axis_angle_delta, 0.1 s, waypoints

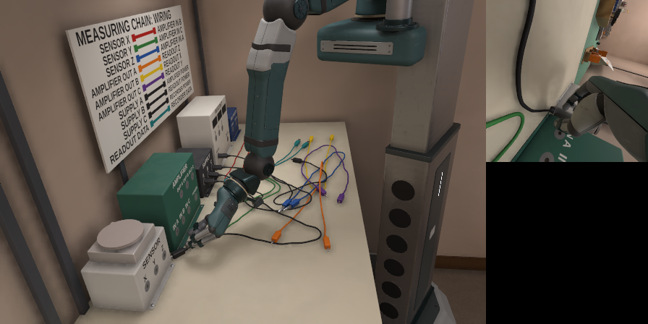R 211 625 37, 69 51 -52, -63 78 -6, 11, tips 15 28 124, 16 65 125, 6 43 74. Base. Camera -381 1036 567, 62 -65 -44, -75 -66 -9

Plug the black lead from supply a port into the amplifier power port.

position: 0.3 0.3 -2.2; rotation: -0.67 0.66 -0.33 1.5; gripper: 1.2; thumb: 0.0 0.0 0.0; index: 0.0 0.0 0.0; middle: 0.0 0.0 0.0
